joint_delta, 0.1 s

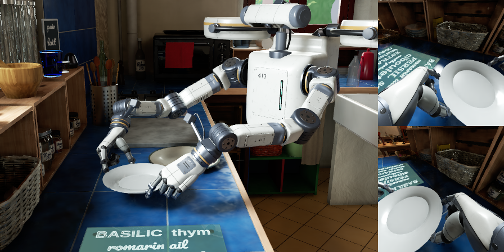R joints 53 32 -32 61 -115 58 -155, 631 -191 58, 6 57 -82, 99 -14 -3, 46, tips 15 1 124, 22 91 126, 6 34 76, -9 33 67, -20 34 60. L joints 68 13 -58 46 71 -47 31, 648 8 57, -5 -57 -82, -100 3 4, 46, tips 15 -1 124, 21 -90 125, 6 -35 76, -9 -33 67, -20 -34 60. Torso joints 601. Camera 1346 714 518, -72 -63 -27, -66 75 1

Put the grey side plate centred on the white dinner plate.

R493506500519501502510498t503501500i501499500m500501499r500500500l501500500 L495507495527490499523499t504500500i501500500m500500499r500501499l501500500
